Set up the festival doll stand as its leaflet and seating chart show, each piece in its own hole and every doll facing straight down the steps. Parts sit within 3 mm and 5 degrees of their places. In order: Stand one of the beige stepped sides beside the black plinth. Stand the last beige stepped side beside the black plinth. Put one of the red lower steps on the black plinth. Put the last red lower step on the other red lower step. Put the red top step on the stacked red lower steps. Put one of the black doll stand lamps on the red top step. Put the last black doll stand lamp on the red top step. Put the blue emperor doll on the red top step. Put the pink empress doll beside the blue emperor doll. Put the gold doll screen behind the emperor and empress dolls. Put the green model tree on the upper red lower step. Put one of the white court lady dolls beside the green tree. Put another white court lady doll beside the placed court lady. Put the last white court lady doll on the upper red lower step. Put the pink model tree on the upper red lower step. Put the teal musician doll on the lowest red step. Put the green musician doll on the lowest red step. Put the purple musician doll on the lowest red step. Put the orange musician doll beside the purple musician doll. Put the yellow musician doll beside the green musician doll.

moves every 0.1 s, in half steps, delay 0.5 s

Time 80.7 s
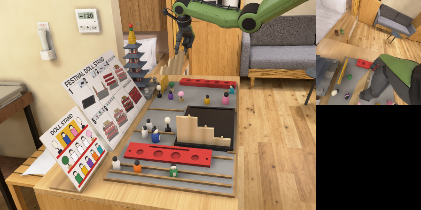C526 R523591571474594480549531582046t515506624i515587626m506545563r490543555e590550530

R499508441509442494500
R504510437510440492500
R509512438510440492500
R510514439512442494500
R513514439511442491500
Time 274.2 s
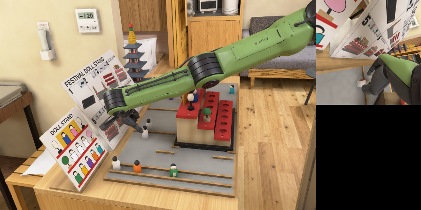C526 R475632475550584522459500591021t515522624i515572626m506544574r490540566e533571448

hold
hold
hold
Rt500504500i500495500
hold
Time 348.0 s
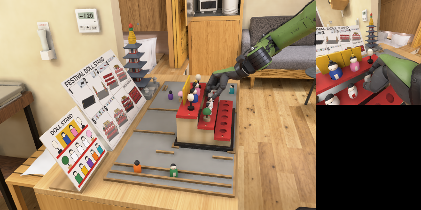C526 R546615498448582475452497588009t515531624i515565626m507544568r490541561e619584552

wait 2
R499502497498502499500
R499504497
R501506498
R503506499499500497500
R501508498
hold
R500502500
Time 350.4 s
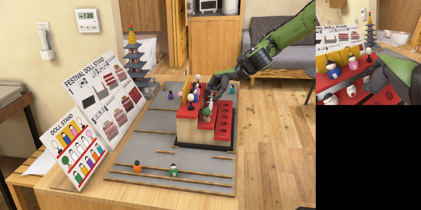C526 R548614499446580475454497589017t515525625i515570626m507544568r490541561e620581554

hold
R500500500m500500502
hold
hold
R500496500m500499501
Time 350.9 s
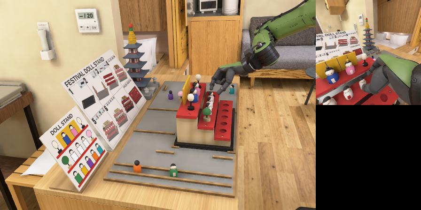C526 R551610501443578475455496589017t515525625i515570626m506544572r490540566e618574558

R500486500e499484502
R500470500e500468500
R500454500e499454502
R500444500e497450501
R500440500e496448499
R500446500e497450501
R499450502e499452502
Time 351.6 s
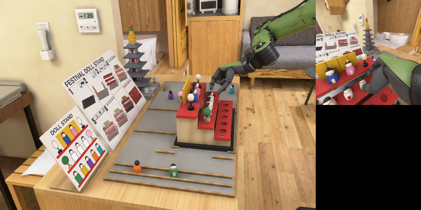C526 R551609501443578475455496589017t515525625i515569626m506543574r490540566e617573558

R499452502e499452502
R499452502e499450502
R502454501e499450502
R502460501e502452501
R500474500e503464502
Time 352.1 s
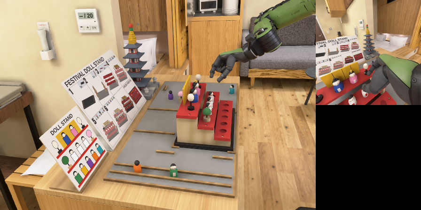C526 R551594501442578475455495589017t515525625i515569626m506543574r490540566e617558558

hold
hold
hold
hold
hold
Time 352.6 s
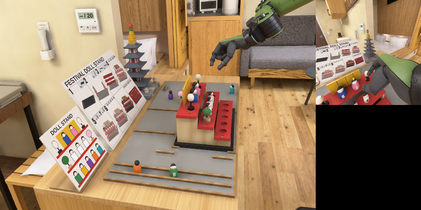C526 R551584501443578475455495589017t515525625i515569626m506543574r490540566e617548558

R482504509503504499500t500495500i500504500
R460510523507510500500i500505500
R436516543511518498500t500495500
R421520562514522497500t500498500
R415524575515526496500
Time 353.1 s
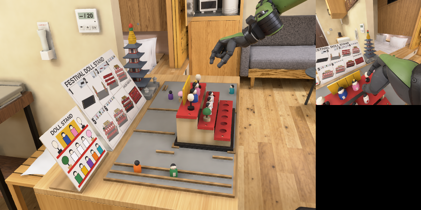C526 R551583501443578475455496589017t515525625i515569626m506543574r490540566e617546558

R416526580515526493500
R422530585512528489500
R429532589510530485500
R439540592508532481500
R449546591505532475500
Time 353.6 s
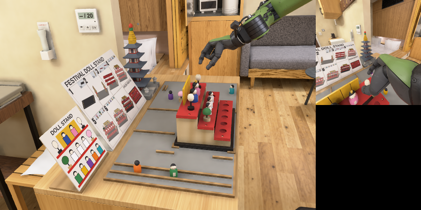C526 R539586510442580487465490593024t515520625i515574626m506543574r490540566e616551554

R463554586502530470500
R475558575497530466500
R491566559492526463500
R504572544488522460500
R516572523484518460500
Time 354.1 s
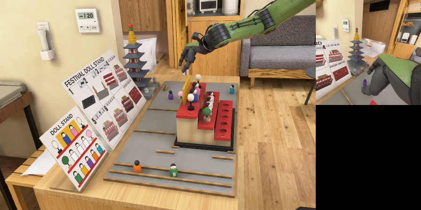C526 R519597534454588510490483598025t515519625i515574626m506543574r490540566e606559541

R523564506483514461500
R521552495487506474500
R515542493490500486500
R508524496495498494500
hold
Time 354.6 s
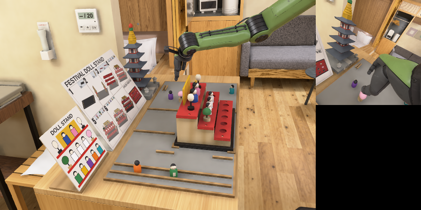C526 R516614550488599511508490599025t515519625i515574626m506543574r490540566e593560525

hold
hold
hold
R502510501
R501522503499500504500
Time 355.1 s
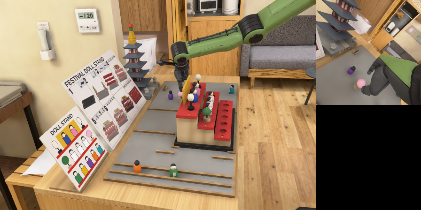C526 R521625549506600501510498599025t515519625i515574626m506543574r490540566e588559518

R502534501498498506500
R500538500497498508500
R503532499
R501520498499500504500
hold
R500502500
hold
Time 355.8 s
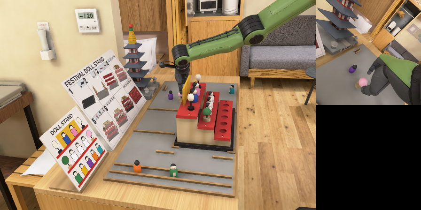C526 R521629549503600501510499600025t515519625i515574626m506543574r490540566e588560518

R500500500500500500500
Rt500505500i499494500
Rt500506500i499493500
Rt500506500i500493500
Rt500505500i501492500
Rt500505500i501492500
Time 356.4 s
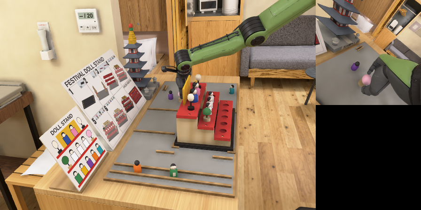C526 R521634549500600500509500600025t515519625i515574626m506543574r490540566e589561517

Rt500501500i500496499
Rt501505499i501494498m500501499r500500499
Rm500500497r500500497
Rt501508498i501493498
Ri500494499m500500497r500500497
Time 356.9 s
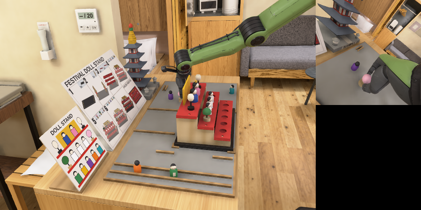C526 R521634549500600500509500600014t515526625i515566627m506543574r490540566e589561517

hold
Rm500500497r500501498
hold
hold
hold
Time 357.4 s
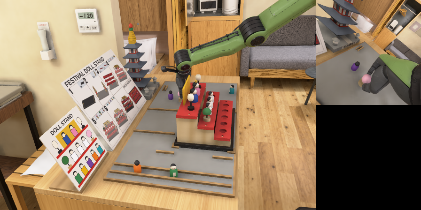C526 R521634549500600500509500600013t515526625i515564626m506543571r490540563e589561517

R498476499503504499500
R493450495504508498500
R484420489506504499500
R478400482506494499500t499506499i501492498
R481386475508488498500
R490386469508484498500
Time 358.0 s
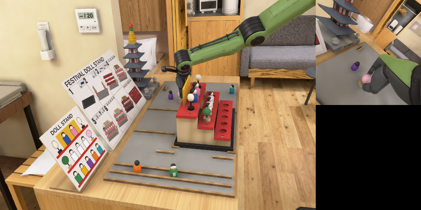C526 R521634549500600500510500600013t515526624i515565626m506543568r490541561e589561517

R500390468508484498500
R509400470508484496500
R513418475507486497500
R512440479504490498500
R508468488
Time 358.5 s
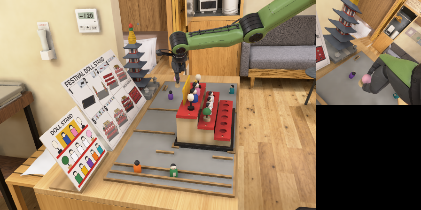C526 R516607544500600506505494600013t514526625i515564626m506543568r490541561e589558523

R503488495
R500498500500500500500t502507499i501493499
R500500500
B499500501
B492500506
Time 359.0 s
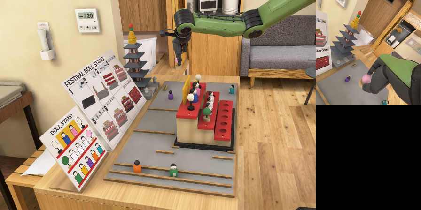C526 R519589539501599512495488599013t514526625i515564626m506543568r490541561e590556527

B480500517
B466499534
R508496503 B454497551
B444496560
R503496495500498500500 B437495563
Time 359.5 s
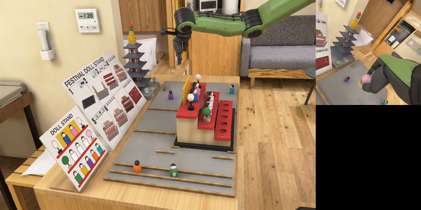C526 R519589539502599512495488599013t515526625i515564627m506543568r490541561e591555528

B435494563
B437494560
B442495553
R497502501 B451495543
B463496532
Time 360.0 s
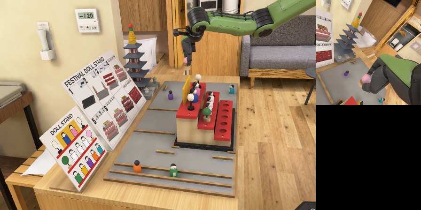C526 R529588531500599512484488598013t515526625i515565627m506543568r490541561e600556529

B477497518
R494504498
Rt499506499i501493498
hold
R499500497500502500500
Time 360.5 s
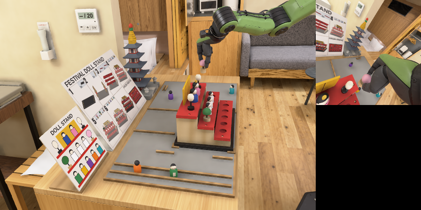C526 R543588518498599511465488593013t515526625i515564627m506543568r490541561e613556529

hold
hold
hold
hold
R508524488496508499500t502507498 B500500500
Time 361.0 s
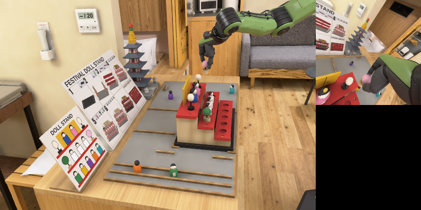C526 R544589518498599512464488592013t514525625i515564626m506543568r490541561e616555530

R516546480493516500500
R523564470490520500500
R523566467488522499500
R516558472491516499500
R510542482496508499500
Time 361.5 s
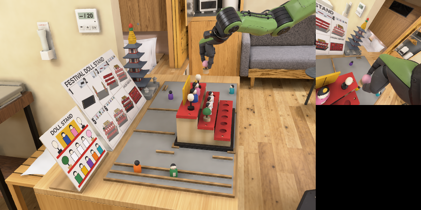C526 R545590518498599511466489594013t514526625i515564626m506543568r490541561e616556529

R505524493
R503510499
R500502500500500500500
R501500498
hold
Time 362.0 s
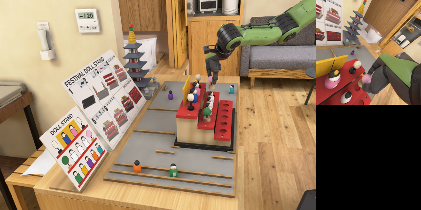C526 R550605511500600503480497598013t515526624i515564626m506543568r490541561e619561522

hold
hold
hold
hold
R501516503501498503500t500507499
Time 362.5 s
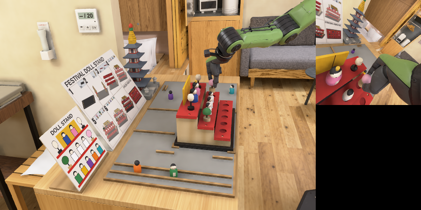C526 R550606511500600503481497598013t515526624i515564626m506543568r490541561e619562522

R502530504499496504500
R502526504
hold
hold
hold
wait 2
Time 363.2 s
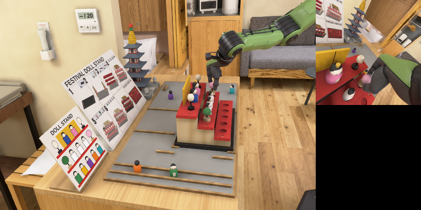C526 R550610511498600503479497598013t515526625i515564626m506543568r490541561e620563523

hold
R503500499499500502500
R503502499501502503500
R503504499
R501506498
R501508498500500500500
R500508500
R500506500
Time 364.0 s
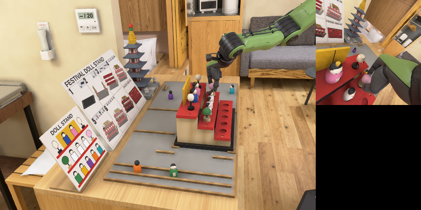C526 R550611511497600503479497598013t515526625i515564626m506543568r490541561e621564523

hold
hold
hold
hold
R500500500500498500500t500503499i500497499
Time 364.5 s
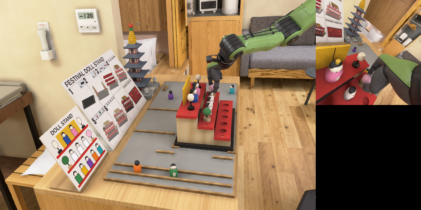C526 R550613511497600502480497598013t515526625i515564626m506543568r490541561e621564523

Rt500501500i500499500
Rt500498500i500501500
Rt500497500i500503500
R498500499t500496500i500504500
Rt500494500i500509500m500500502r500500501
Rt500498500i500506500r500499503
Ri500503499m500500502r500499504
Rt500502500m500500502r500499504
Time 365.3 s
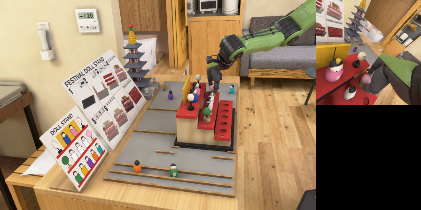C526 R550613511496600502479497598015t515524625i515565626m506543568r490541561e622564523

Rm500500502
Rm500500502
Rm500500502
R501494498m500500502
R501486498
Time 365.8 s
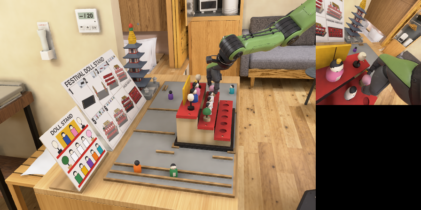C526 R550613511497600502479497598024t515520625i515573626m506543570r490540563e621564523

R501474498503502499500
R502460501
R500462500503500499500
R500478500501500498500
hold
hold
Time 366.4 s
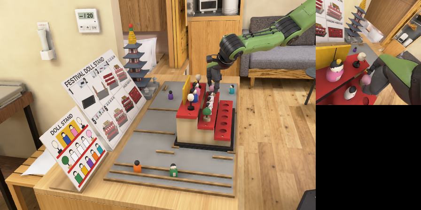C526 R550612511496600502479497598022t515521625i515573625m506543574r490540566e621564523

hold
hold
R503490499t500501500i500499500
R503482499
R500486500
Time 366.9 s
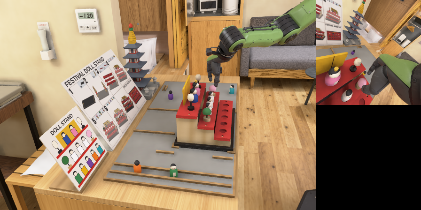C526 R550605511497600504480496598022t515521625i515573625m506543574r490540566e620562523

R500494500500502500500
hold
R500500500500500500500
B500500499
B500500491
B500500476
